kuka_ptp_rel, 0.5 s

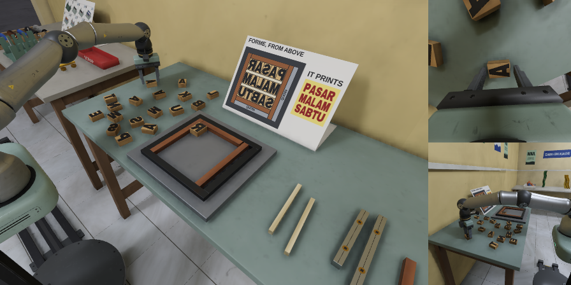R joints -30 72 -36 37 35 77 127, 721 245 31, 0 0 -100, -88 47 0, 62. Torso joints 484. Base. Camera 113 -730 587, 55 51 -66, 67 -74 -1

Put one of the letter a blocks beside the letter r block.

PTP_REL {A1 0.06, A2 -0.65, A3 -0.06, A4 -0.28, A5 -0.21, A6 0.84, A7 0.14}
GRIP(37.6)
